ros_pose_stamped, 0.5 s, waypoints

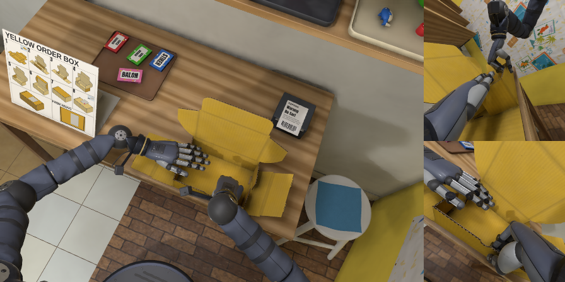R 479 -81 842, -13 0 -99, 99 4 -13, 0, tips 15 31 123, 20 42 123, 4 43 123, -12 44 119, -27 48 109. L 519 64 812, -2 -56 -83, -24 81 -54, 29, tips 55 -104 74, 27 -144 97, 4 -153 102, -18 -145 97, -40 -122 85. Base. Camera 223 -83 1812, 40 9 -91, 38 -92 8
right_pose: {position: {x: 0.4793, y: -0.0814, z: 0.8418}, orientation: {x: -0.693, y: -0.718, z: 0.047, w: 0.047}}
right_gripper: {position: 0.0000}
right_thumb: {thumb_x: 0.0145, thumb_y: 0.0307, thumb_z: 0.1229}
right_index: {index_x: 0.0201, index_y: 0.0423, index_z: 0.1226}
right_middle: {middle_x: 0.0039, middle_y: 0.0431, middle_z: 0.1235}
right_ring: {ring_x: -0.0119, ring_y: 0.0442, ring_z: 0.1190}
right_little: {little_x: -0.0272, little_y: 0.0478, little_z: 0.1088}
left_pose: {position: {x: 0.5189, y: 0.0641, z: 0.8122}, orientation: {x: 0.111, y: -0.950, z: 0.288, w: 0.043}}
left_gripper: {position: 0.0294}
left_thumb: {thumb_x: 0.0552, thumb_y: -0.1039, thumb_z: 0.0741}
left_index: {index_x: 0.0268, index_y: -0.1435, index_z: 0.0967}
left_middle: {middle_x: 0.0040, middle_y: -0.1531, middle_z: 0.1023}
left_ring: {ring_x: -0.0178, ring_y: -0.1445, ring_z: 0.0971}
left_little: {little_x: -0.0399, little_y: -0.1221, little_z: 0.0853}
base: {forward: 0.0000, left: 0.0000, turn_left: 0.000}

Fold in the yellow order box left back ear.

right_pose: {position: {x: 0.4789, y: -0.0815, z: 0.8341}, orientation: {x: -0.692, y: -0.719, z: 0.050, w: 0.048}}
right_thumb: {thumb_x: 0.0179, thumb_y: 0.0638, thumb_z: 0.1080}
right_index: {index_x: 0.0184, index_y: 0.0253, index_z: 0.1126}
right_middle: {middle_x: 0.0054, middle_y: 0.0363, middle_z: 0.1194}
right_ring: {ring_x: -0.0119, ring_y: 0.0444, ring_z: 0.1194}
right_little: {little_x: -0.0271, little_y: 0.0476, little_z: 0.1086}
left_pose: {position: {x: 0.5159, y: 0.0573, z: 0.7983}, orientation: {x: 0.107, y: -0.952, z: 0.286, w: 0.032}}
left_gripper: {position: 0.0298}
left_thumb: {thumb_x: 0.0542, thumb_y: -0.1039, thumb_z: 0.0741}
left_index: {index_x: 0.0270, index_y: -0.1439, index_z: 0.0966}
left_middle: {middle_x: 0.0041, middle_y: -0.1532, middle_z: 0.1022}
left_little: {little_x: -0.0397, little_y: -0.1220, little_z: 0.0870}
base: {forward: -0.0001, left: 0.0000, turn_left: 0.000}
